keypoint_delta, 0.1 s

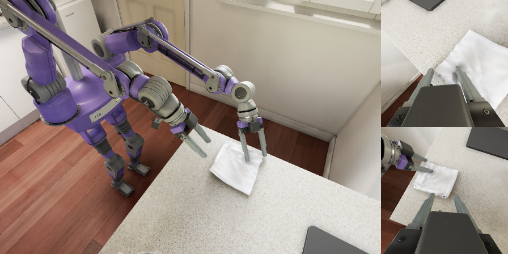R 46 568 414, 59 79 -17, -27 0 -96, 50. L 240 676 454, 23 76 -60, -96 7 -29, 57. Camera 1594, 0 75 66, 100 0 0

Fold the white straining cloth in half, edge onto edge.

R500500499 L507501502490501497510499503
